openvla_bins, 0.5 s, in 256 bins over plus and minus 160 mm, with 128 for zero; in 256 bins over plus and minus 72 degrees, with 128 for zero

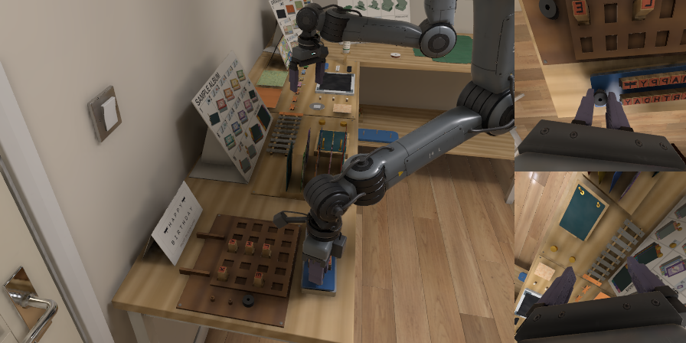R 160 -286 1296, 2 81 58, -83 34 -44, 94. L 132 217 859, 2 81 58, 45 -53 72, 24. Base. Camera 735, -2 -81 -58

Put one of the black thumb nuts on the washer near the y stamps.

128 128 128 128 128 128 255 129 131 131 128 128 128 0 128 128 128
